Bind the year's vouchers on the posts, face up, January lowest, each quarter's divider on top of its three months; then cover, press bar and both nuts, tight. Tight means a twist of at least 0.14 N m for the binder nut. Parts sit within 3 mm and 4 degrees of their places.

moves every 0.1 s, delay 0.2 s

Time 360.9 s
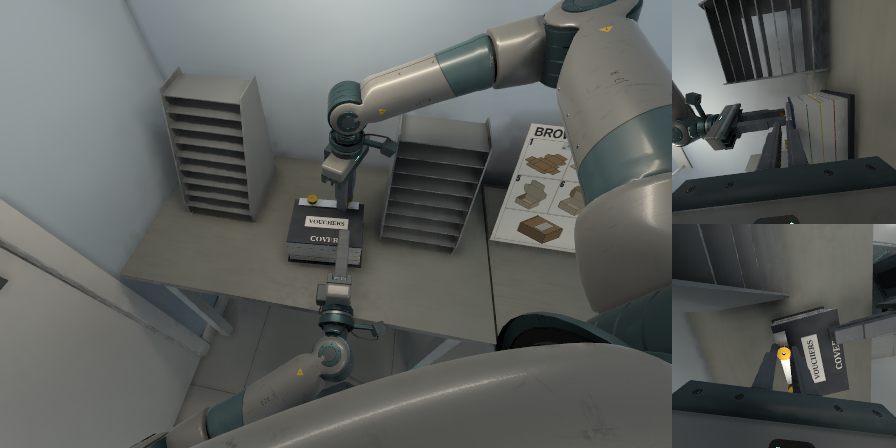C556 R505650366500600500443500418022e583551357 L505650344510499600500600501010e425654234

R499498500501563500500 Le499497500
R499498500501563500500e501503500
R499498500501563500500 Le499505501
R499498500500563500500
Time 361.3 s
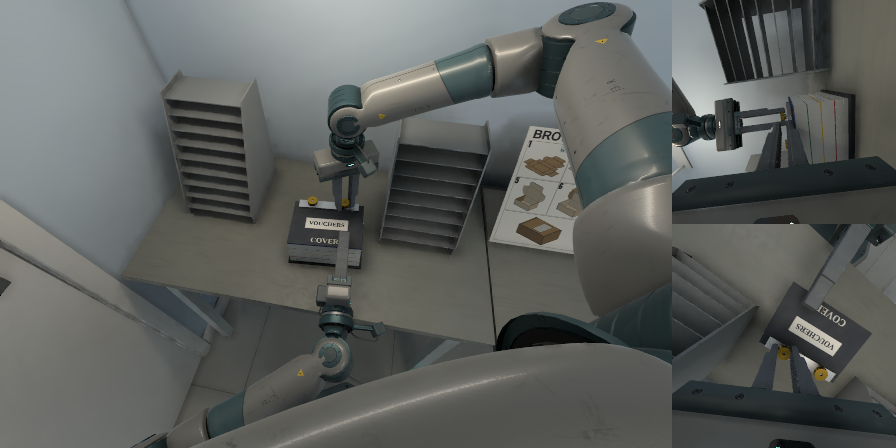C556 R505651366500600500401500490022e584554357 L505651344510499600500600501009e425654234

R499499500500563500500
R499498500501563500500
R499498500501552500500
R499498499500531500500
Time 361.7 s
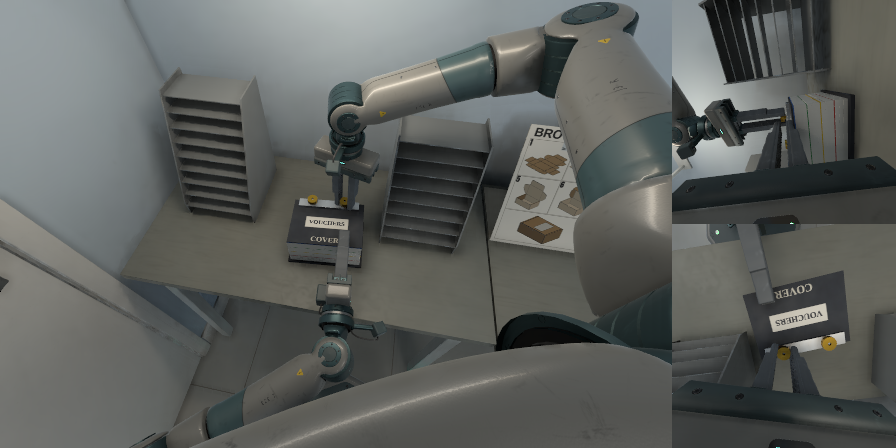C556 R505651366500600500416500554022e584555357 L505650344510499600500600501010e425654234

R499498499500513500500
hold
hold
hold
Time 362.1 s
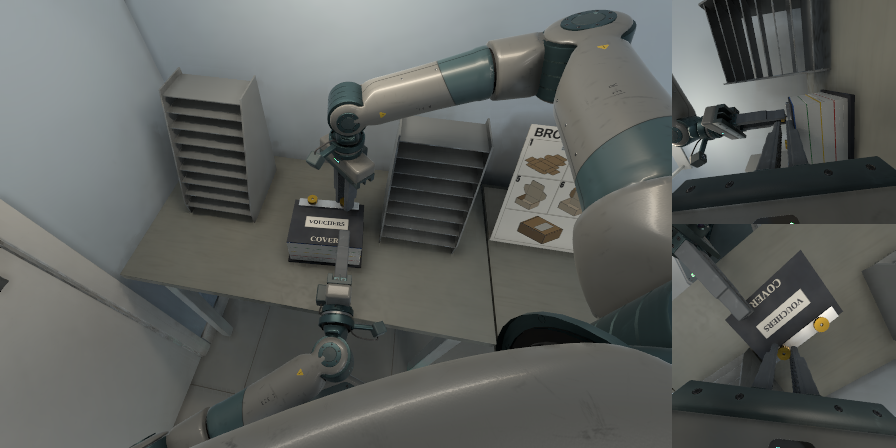C556 R505651366500600500441500581022e585557357 L505650344510499600500600501010e425654234

R499498499500500500514
R499498499500500500513
R500499499
hold
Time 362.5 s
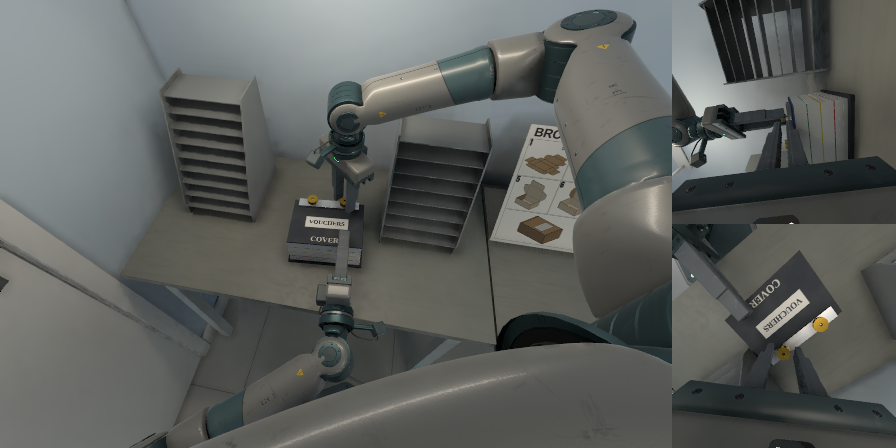C556 R505651366500600500441500581036e585557357 L505650344510499600500600501010e425654234

R500500499500489500500
R500500499500468500500e498496501
R500499499500450500500
R499499499501440500500
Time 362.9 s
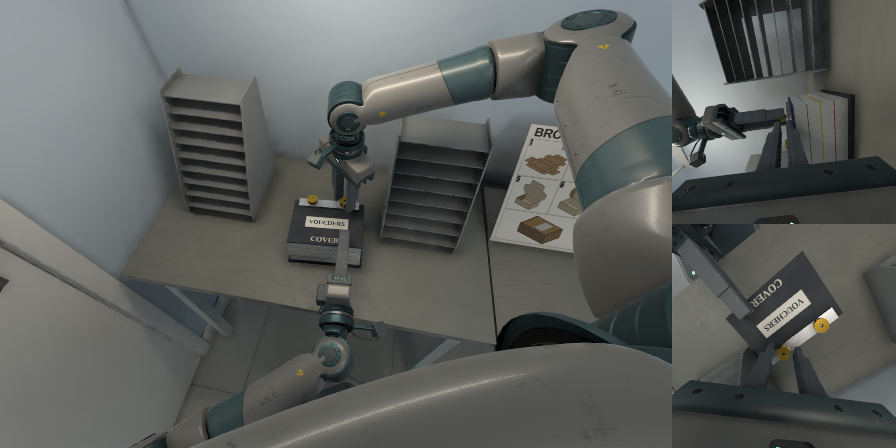C556 R505651366500600500431500572035e585556357 L505650344510499600500600501010e425654234

R500499499501438500500e497494501
R500499499500437500500
R499498500500437500500
R499499499500437500500e497494501
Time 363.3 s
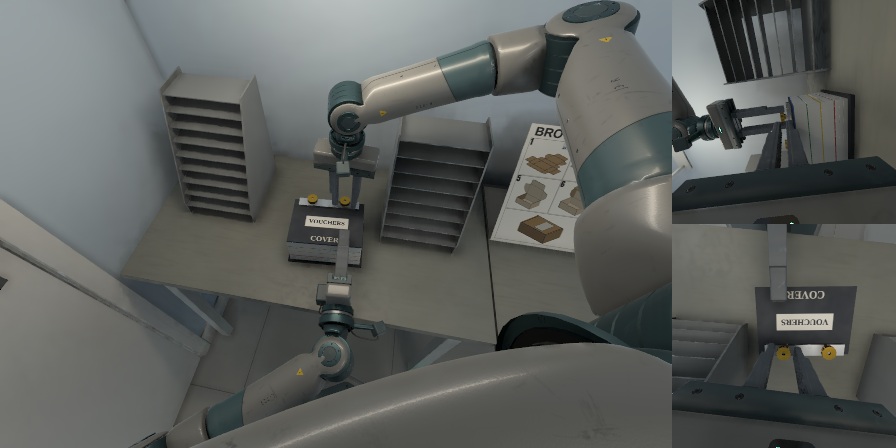C556 R505650366500600500401500516035e584554357 L505650344510499600500600501010e425654234

R499499499500437500500
R500499499500437500500
R500499499500437500500e497495501
R500499499500437500500
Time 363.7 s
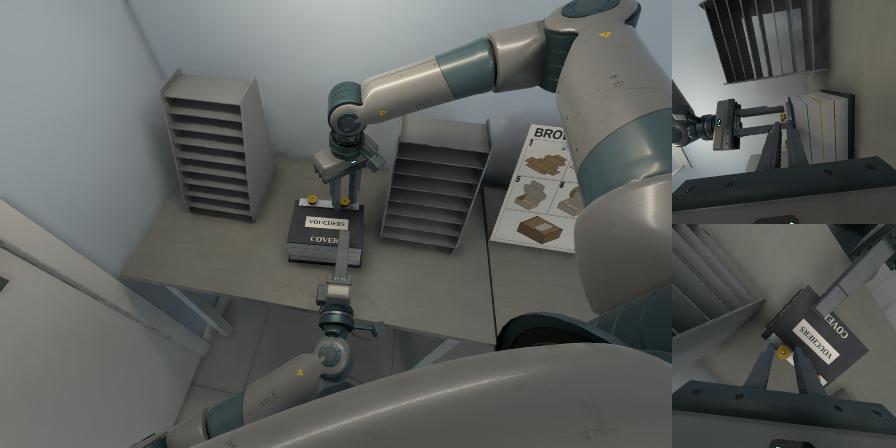C556 R505651366500600500418500443035e584553357 L505651344510499600500600501010e425654234

R499499499500437500500
R499499499500437500500e497495501
R500499499500437500500
R500499499500437500500
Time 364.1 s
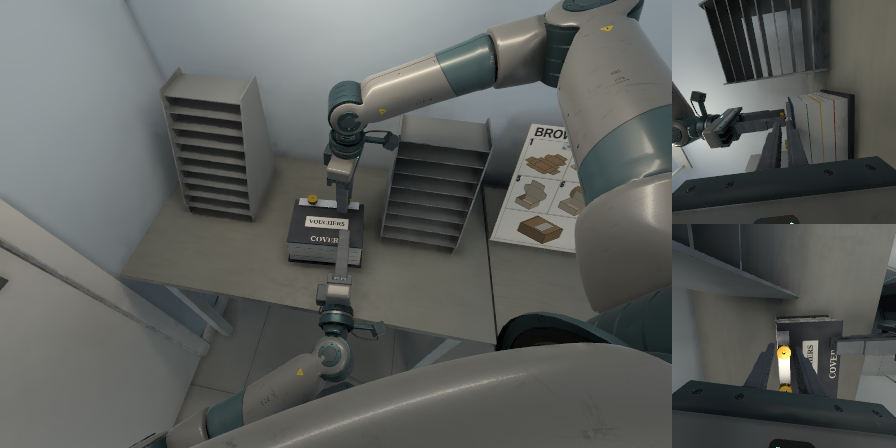C556 R505651366500600500490500400035e583550357 L505650344510499600500600501010e425654234

R500499499500437500500e497496501
R500499499500437500500
R499499499500437500500
R500500499500437500500e497496501
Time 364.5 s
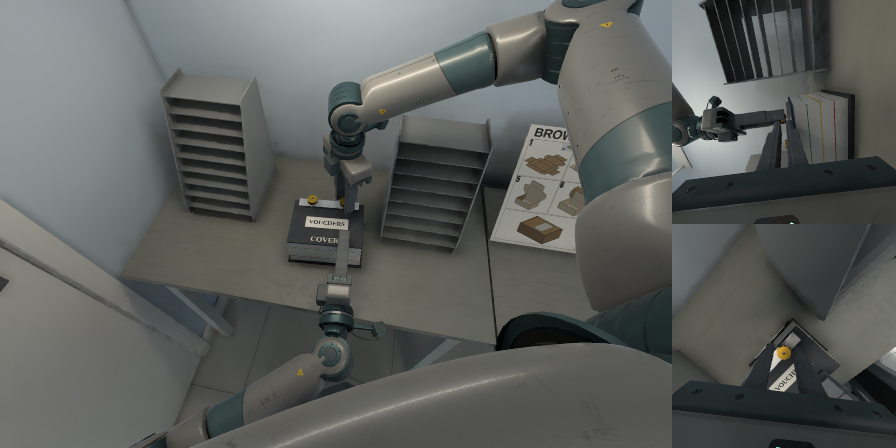C556 R505651366500600500555500416035e583550358 L505651344510499600500600501010e425655234

R500499499500437500500 Le500502500
R500499500501438500500
R499499499501438500500e496496501
R499498499500437500500 Le500501500
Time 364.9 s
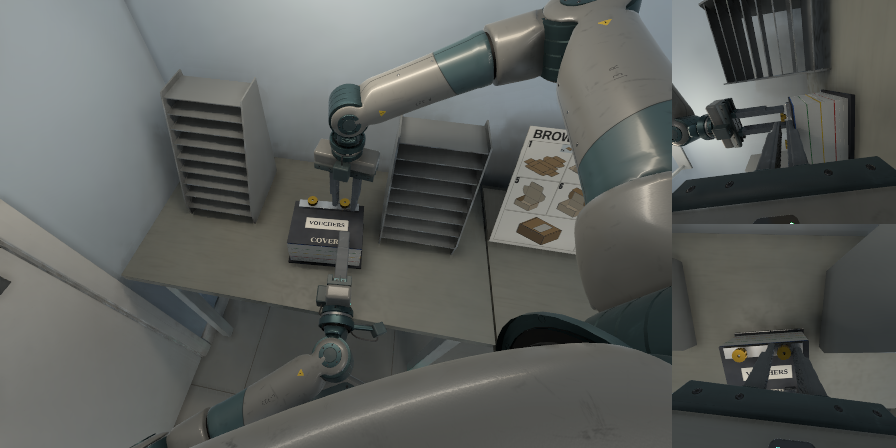C556 R505652366500600500597500478035e582548358 L505651344510499600500600501010e425654234

R499499499500437500500
R500500499500437499500e496497501
R500499499500437500500
R500499499500437500500
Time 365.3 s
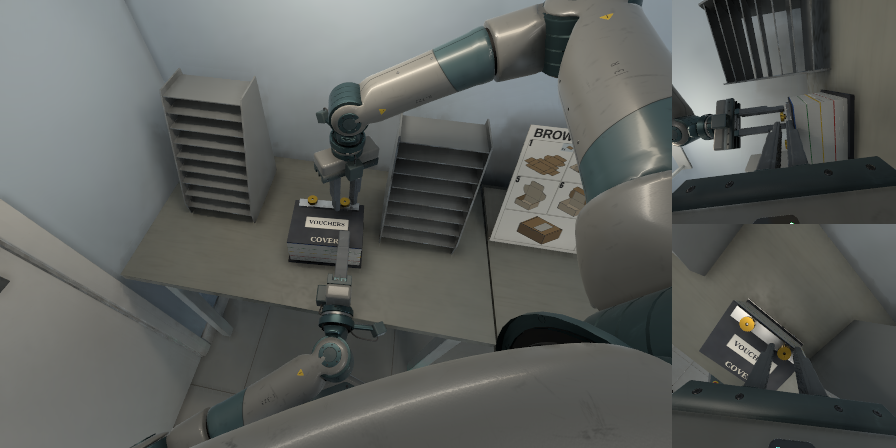C556 R505651366500600500581501559035e581547358 L505651344510499600500600501010e425654234

R500500499500449500500
R499499499501469500500
hold
hold
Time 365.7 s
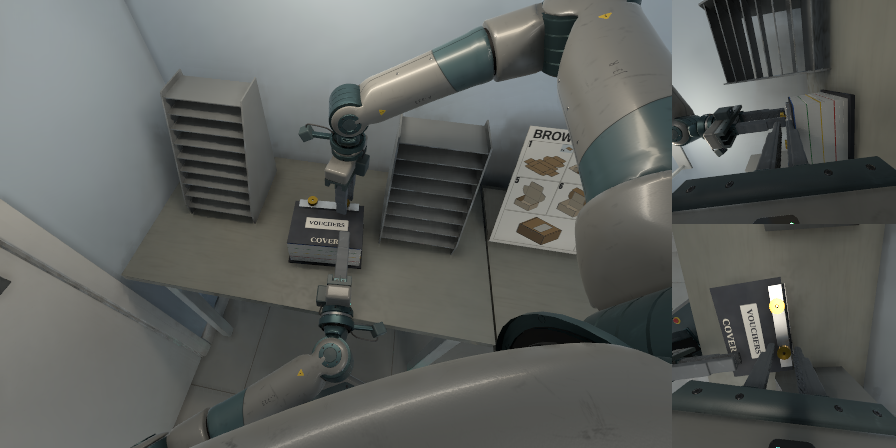C556 R505652366500600499533501594035e581547358 L505652344510499600500600501010e425654234

R500499499500500500465
hold
hold
hold
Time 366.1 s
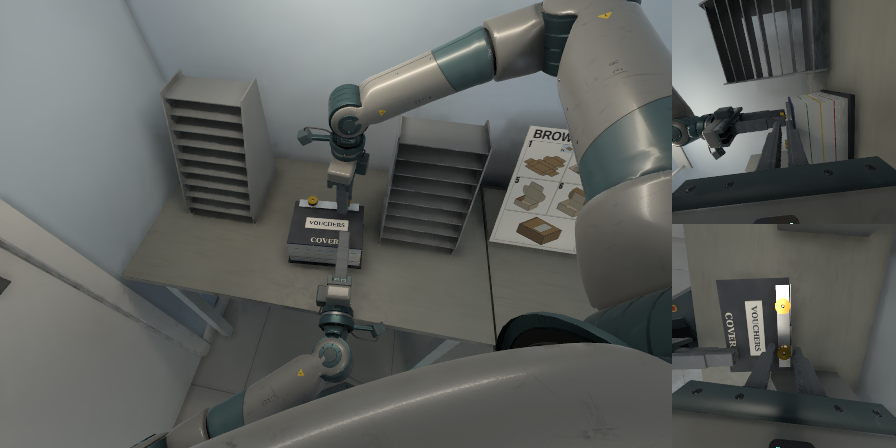C556 R505652366500600500528500596024e581547358 L505652344510499600500600501010e425654234

R499499499500511500500e497498501
R499499499500532500500 Le499504500
R500499499500550500500e498501500
R500499499500560500500
